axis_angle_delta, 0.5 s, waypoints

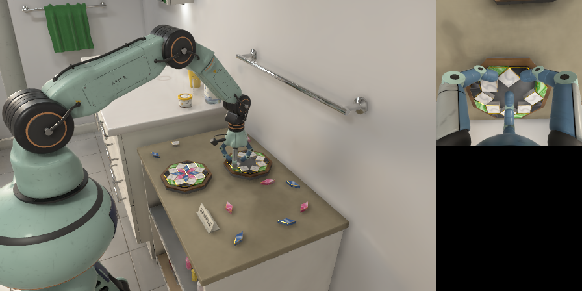R 586 169 30, 0 0 -100, 54 84 0, 41, tips 0 -29 132, 24 14 132, -25 14 133. Base. Camera 73 -761 732, 37 78 -51, 90 -43 -1

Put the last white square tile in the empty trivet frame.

position: -9.5 17.3 2.2; rotation: 0.00 0.01 -1.00 15.9; gripper: 4.4; thumb: 0.0 -0.2 0.0; index: 0.1 0.1 0.0; middle: -0.1 0.1 0.0
base: 0.0 0.0 0.0
